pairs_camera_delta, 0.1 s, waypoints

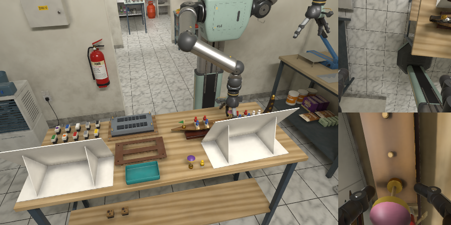R 358 29 1256, 4 86 51, -14 -51 85, 55, tips 0 -37 145, 23 102 130, 0 36 146, -23 102 129. L 761 -430 1167, 3 81 58, -98 14 -15, 126, tips 0 76 145, 23 -102 129, 0 -74 147, -23 -102 129. Base. Camera 850, -3 -81 -58

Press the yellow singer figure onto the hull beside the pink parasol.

R: position x=+0 y=-1 z=-1 rotation rx=+0.2 ry=+0.4 rz=-0.6 grip=+1 thumb thumb_x=+0 thumb_y=-1 thumb_z=+0 index index_x=+0 index_y=+0 index_z=+0 middle middle_x=+0 middle_y=+0 middle_z=+0 ring ring_x=+0 ring_y=+0 ring_z=+0 | L: position x=-1 y=+0 z=+0 rotation rx=-0.1 ry=+0.0 rz=-0.1 thumb thumb_x=+0 thumb_y=+0 thumb_z=+0 index index_x=+0 index_y=-1 index_z=-1 ring ring_x=+0 ring_y=-1 ring_z=-1 | base forward=+0 left=+0 turn_left=+0.0
